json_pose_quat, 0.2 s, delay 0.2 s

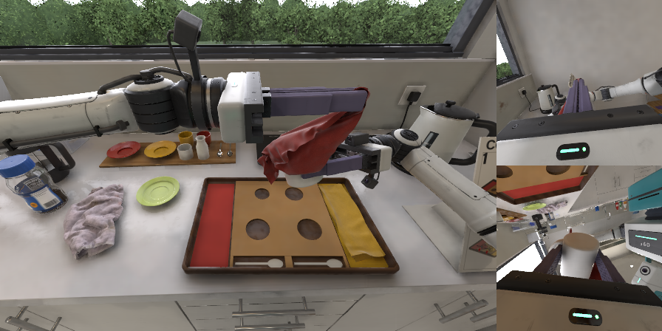R 462 -122 213, -20 98 -2, -90 -18 39, 76. L 400 -153 373, -7 -100 4, -100 7 0, 2. Base. Head -3 39. Camera 156 -5 466, 78 -4 -63, -5 -100 0
{"right": {"position": [0.462, -0.122, 0.213], "rotation": [0.325, -0.453, 0.551, 0.621], "gripper": 0.076}, "left": {"position": [0.400, -0.153, 0.373], "rotation": [0.526, 0.474, -0.506, 0.492], "gripper": 0.002}, "base": [0.000, 0.000, 0.000], "head": [-0.053, 0.680]}

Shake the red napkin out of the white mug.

{"right": {"position": [0.464, -0.120, 0.212], "rotation": [0.311, -0.440, 0.567, 0.623], "gripper": 0.065}, "left": {"position": [0.392, -0.161, 0.371], "rotation": [0.533, 0.464, -0.511, 0.490], "gripper": 0.001}}
